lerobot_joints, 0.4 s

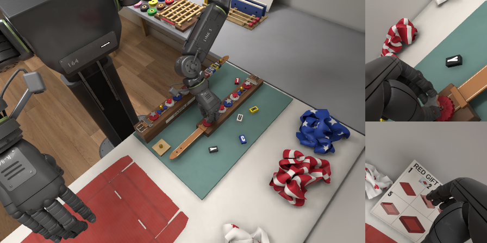R joints 128 48 -109 97 89 -72 48, 571 -220 401, 0 0 -100, 100 0 0, 81, tips 13 -10 103, 18 89 104, 3 89 105, -11 90 102, -24 88 86. L joints 94 51 -125 125 30 -62 100, 466 184 74, 0 0 -100, -100 -4 0, 9, tips 13 -27 104, 20 -48 105, 6 -48 106, -9 -35 49, -18 -34 44. Torso joints 737. Base. Camera 772 -135 723, -46 31 -83, 67 74 -9
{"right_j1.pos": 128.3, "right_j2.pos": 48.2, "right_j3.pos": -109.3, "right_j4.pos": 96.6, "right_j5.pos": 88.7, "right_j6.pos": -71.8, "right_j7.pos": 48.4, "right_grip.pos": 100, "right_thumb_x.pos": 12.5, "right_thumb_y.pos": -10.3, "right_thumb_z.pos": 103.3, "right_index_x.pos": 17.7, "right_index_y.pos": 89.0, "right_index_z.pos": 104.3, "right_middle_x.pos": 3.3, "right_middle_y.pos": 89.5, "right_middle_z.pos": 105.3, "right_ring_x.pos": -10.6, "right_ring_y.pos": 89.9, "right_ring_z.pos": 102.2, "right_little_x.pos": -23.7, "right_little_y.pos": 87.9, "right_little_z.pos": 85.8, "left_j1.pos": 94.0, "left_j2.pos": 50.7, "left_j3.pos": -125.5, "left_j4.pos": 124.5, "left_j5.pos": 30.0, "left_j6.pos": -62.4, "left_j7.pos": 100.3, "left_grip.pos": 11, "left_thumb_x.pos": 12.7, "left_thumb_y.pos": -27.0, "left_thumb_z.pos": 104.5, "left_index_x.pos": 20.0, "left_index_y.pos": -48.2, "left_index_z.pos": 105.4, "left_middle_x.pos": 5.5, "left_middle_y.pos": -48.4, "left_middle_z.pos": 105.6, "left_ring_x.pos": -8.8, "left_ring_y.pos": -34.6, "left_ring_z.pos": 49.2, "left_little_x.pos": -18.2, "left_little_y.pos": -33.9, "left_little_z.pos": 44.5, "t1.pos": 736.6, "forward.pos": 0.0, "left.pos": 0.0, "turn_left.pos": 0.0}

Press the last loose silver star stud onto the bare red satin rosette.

{"right_j1.pos": 128.4, "right_j2.pos": 48.2, "right_j3.pos": -109.3, "right_j4.pos": 96.6, "right_j5.pos": 88.7, "right_j6.pos": -71.8, "right_j7.pos": 48.5, "right_grip.pos": 100, "right_thumb_x.pos": 12.5, "right_thumb_y.pos": -10.3, "right_thumb_z.pos": 103.3, "right_index_x.pos": 17.8, "right_index_y.pos": 89.0, "right_index_z.pos": 104.3, "right_middle_x.pos": 3.3, "right_middle_y.pos": 89.5, "right_middle_z.pos": 105.3, "right_ring_x.pos": -10.6, "right_ring_y.pos": 89.9, "right_ring_z.pos": 102.2, "right_little_x.pos": -23.7, "right_little_y.pos": 87.8, "right_little_z.pos": 85.8, "left_j1.pos": 93.7, "left_j2.pos": 50.9, "left_j3.pos": -125.5, "left_j4.pos": 124.6, "left_j5.pos": 29.8, "left_j6.pos": -62.2, "left_j7.pos": 100.2, "left_grip.pos": 0, "left_thumb_x.pos": 12.9, "left_thumb_y.pos": -34.3, "left_thumb_z.pos": 102.7, "left_index_x.pos": 19.3, "left_index_y.pos": -44.5, "left_index_z.pos": 104.0, "left_middle_x.pos": 4.9, "left_middle_y.pos": -44.8, "left_middle_z.pos": 103.9, "left_ring_x.pos": -8.8, "left_ring_y.pos": -35.6, "left_ring_z.pos": 48.2, "left_little_x.pos": -17.9, "left_little_y.pos": -33.9, "left_little_z.pos": 44.3, "t1.pos": 736.6, "forward.pos": -0.1, "left.pos": 0.0, "turn_left.pos": 0.0}
